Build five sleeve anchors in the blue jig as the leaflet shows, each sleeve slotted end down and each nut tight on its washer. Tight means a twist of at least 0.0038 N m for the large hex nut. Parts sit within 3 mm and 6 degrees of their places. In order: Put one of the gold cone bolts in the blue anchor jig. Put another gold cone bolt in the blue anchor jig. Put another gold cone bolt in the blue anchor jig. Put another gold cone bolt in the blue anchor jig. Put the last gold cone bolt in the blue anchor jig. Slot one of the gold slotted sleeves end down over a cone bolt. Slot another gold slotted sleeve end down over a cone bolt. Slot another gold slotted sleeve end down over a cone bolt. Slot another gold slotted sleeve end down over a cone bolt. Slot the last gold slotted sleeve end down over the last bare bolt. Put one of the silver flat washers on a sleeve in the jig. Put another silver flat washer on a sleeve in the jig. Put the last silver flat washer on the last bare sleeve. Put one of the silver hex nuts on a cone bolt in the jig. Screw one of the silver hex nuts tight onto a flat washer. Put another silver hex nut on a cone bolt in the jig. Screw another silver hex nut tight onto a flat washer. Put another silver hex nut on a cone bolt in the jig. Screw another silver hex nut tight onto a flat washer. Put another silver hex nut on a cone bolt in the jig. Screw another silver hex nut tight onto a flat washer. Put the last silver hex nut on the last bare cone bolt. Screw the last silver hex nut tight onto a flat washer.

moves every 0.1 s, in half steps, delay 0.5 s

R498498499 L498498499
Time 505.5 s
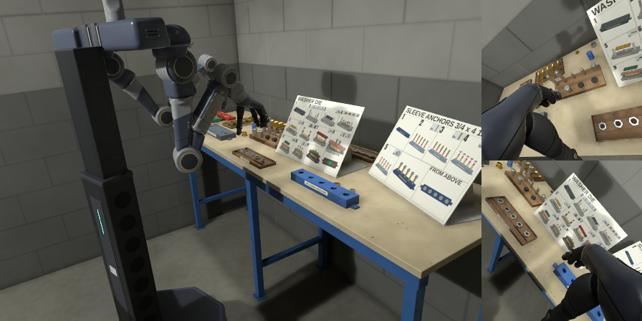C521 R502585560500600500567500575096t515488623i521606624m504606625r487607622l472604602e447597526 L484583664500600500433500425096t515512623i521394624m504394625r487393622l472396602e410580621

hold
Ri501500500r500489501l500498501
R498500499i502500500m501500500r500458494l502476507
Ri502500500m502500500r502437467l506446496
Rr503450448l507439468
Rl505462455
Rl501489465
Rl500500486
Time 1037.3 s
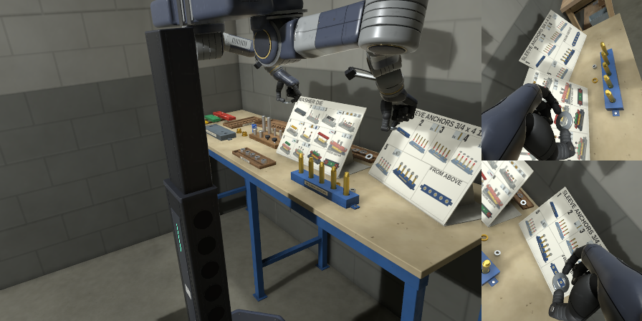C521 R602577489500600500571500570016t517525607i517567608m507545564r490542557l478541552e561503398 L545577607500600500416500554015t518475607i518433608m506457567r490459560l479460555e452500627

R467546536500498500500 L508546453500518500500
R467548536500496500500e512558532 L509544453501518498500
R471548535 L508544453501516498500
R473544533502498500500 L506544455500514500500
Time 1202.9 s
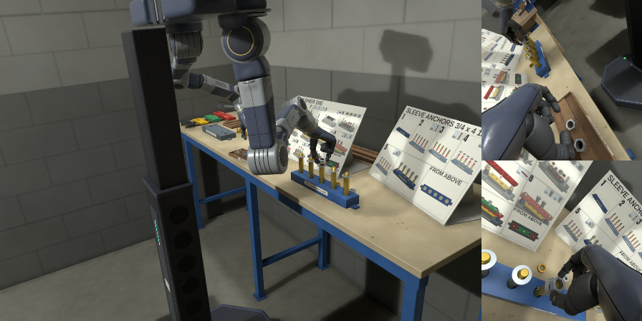C521 R566616546501600500595499532015t515525624i515567626m507545563r490543556l478541551e512580465 L500623636500600500452500588019t517477607i517429608m506457574r490460566l479461559e430541627

Rr500499503
R499500496500488500500
R499500496500466500500l500500502e472502496
R500498498500450500500r500501501e504496474
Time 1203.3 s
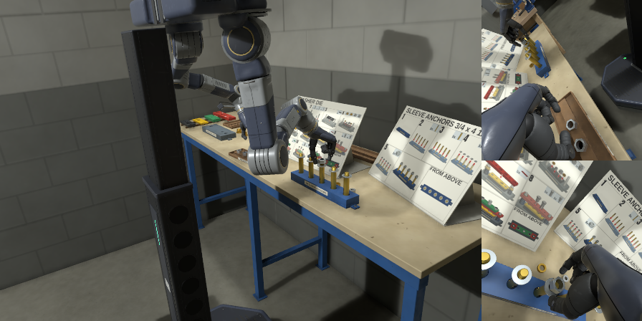C521 R566616546501600500595499532026t515519624i515575626m507544571r490541561l478539556e512580465 L500623636500600500452500588019t517477607i517429608m506457574r490460566l479461559e430541627

R500498498500438500500r500501501
R499500496500428500500
R499500496500418502500
R500500498500410502500
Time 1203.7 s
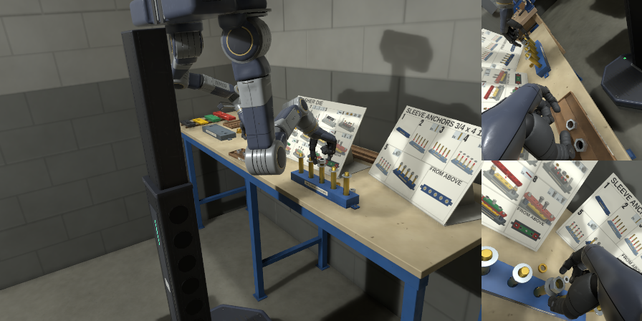C521 R566617546501600500592500540026t515518624i515575626m506543574r490539565l479539558e511580465 L500623636500600500452500588019t517477607i517429608m506457574r490460566l479461559e430541627

R498498499500408502500
R498496499500408502500
R500496500500406502500e600432514
R500496502502404501500
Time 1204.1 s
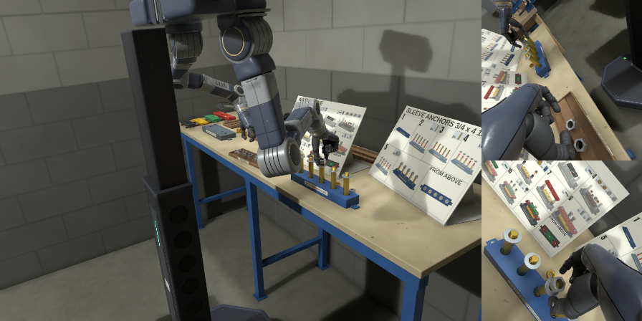C521 R566617546501600499561500579026t515518624i515575626m506543574r490540566l479539559e519577455 L500623636500600500452500588019t517477607i517429608m506457574r490460566l479461559e430541627

R499496502502398501500
R496496501500394502500
R496496501500394502500
R496496501502394501500e543460605
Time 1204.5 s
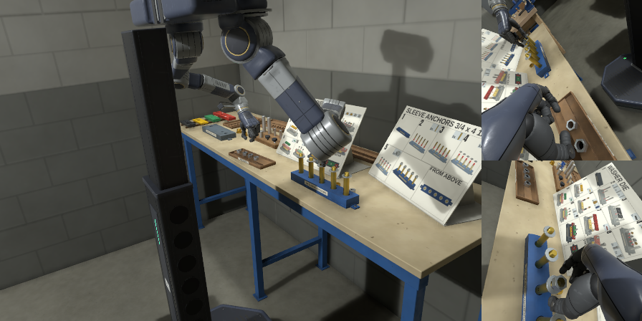C521 R566617545501600498486502599026t515518624i515575626m506543574r490540566l479539559e550559447 L501623636500600500452500588019t517477607i517429608m506457574r490460566l479461559e430541627

R496496499500394502500
R498498499500398500500t500504500i500496500
R498498499500408500500t500505499i500494499e506466597
R499498496500424500500t500504500i500496500
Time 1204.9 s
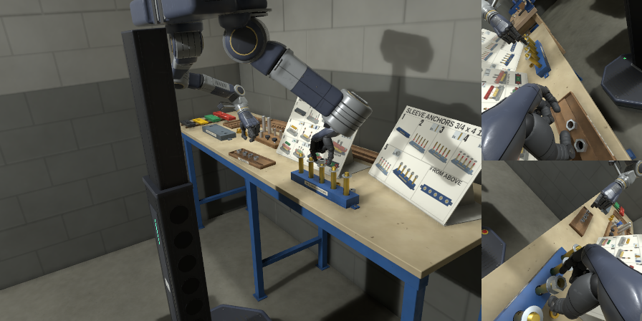C521 R566617546501600499426501567026t515518624i515575626m506543574r490540566l479539559e561553458 L501623636500600500452500588019t517477607i517429608m506457574r490460566l479461559e430541627

R499498496500456500500t500503499i500496499
Rt501507499i501493499m500501498r500500498l500501498
Rt500500501i499500500m500501501r500500501l500500501
Rt500498501r500500501l500500501
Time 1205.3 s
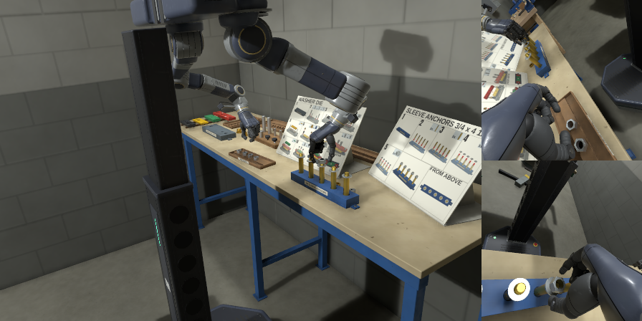C521 R566616546500600500400500495023t515520624i515574626m506543574r490540566l479539559e567545480 L501623636500600500452500588019t517477607i517429608m506457574r490460566l479461559e430541627

hold
Rt500501500i500499500
Rt500506500i500495500
hold
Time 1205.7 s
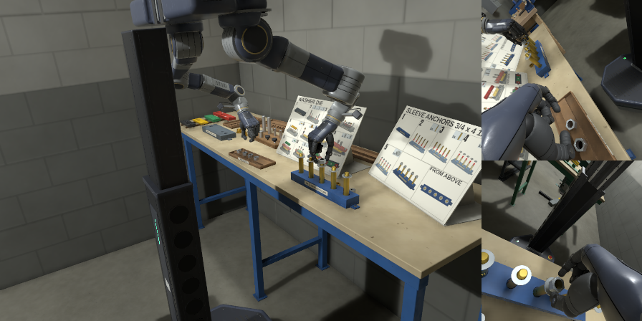C521 R565616546500600500405500468014t515526623i516567625m506543573r490540565l478539558e568541490 L500623636500600500452500588019t517477607i517429608m506457574r490460566l479461559e430541627

Rt500505500i500495500
Rt500505500i500494500
Rt500499500i500494500
Rt500503499i500497499
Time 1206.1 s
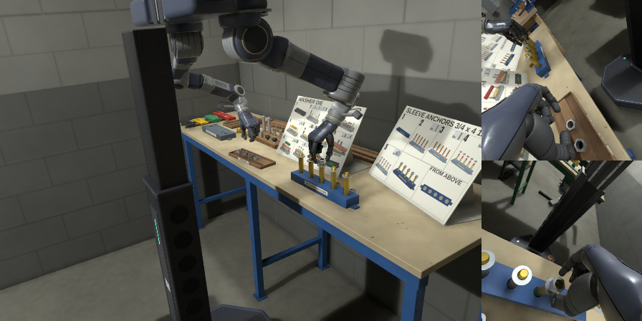C521 R565616546500600500405500468018t515524625i515570625m506544574r490540566l478539560e568541490 L500623636500600500452500588019t517477607i517429608m506457574r490460566l479461559e430541627

Rt501508498i501494498m500500498r500500498l501500498
Rt501514496i501491497m500500497r500500497
R500498498500516500500i502490497r500500497l501500497
R500498498500542500500t501513497i502489497m500500497r500500497
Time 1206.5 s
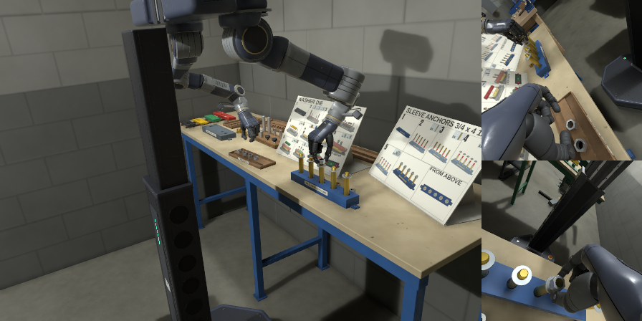C521 R565616546500600500405500468010t515528625i515564626m506544574r490540566l478539560e568541490 L500623636500600500452500588019t517477607i517429608m506457574r490460566l479461559e430541627

R499500496502562500500m500500497r500500497l501500497e503516442
R499500496502574500500m500500497r500500497
R499500496500580500500m500500497r500500497l500500498
R500500498500582500500m500500497r500500497l500500498e485530417
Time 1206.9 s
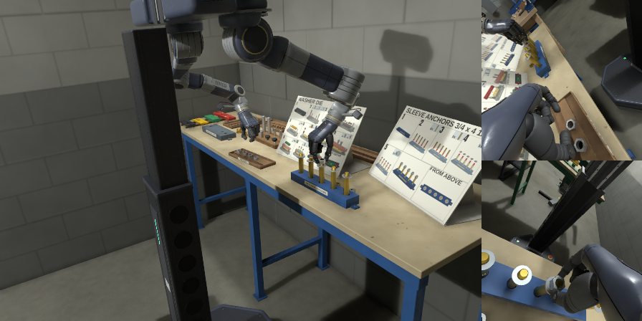C521 R565616546500600500405500470009t515530624i515564625m506544572r490540564l479539558e568541490 L500623636500600500452500588019t517477607i517429608m506457574r490460566l479461559e430541627

R500500498502582500500
R500500498502582500500m500500497r500501498l500501498
R500500498500582500500e463526429
R499500496500582500500m500500497
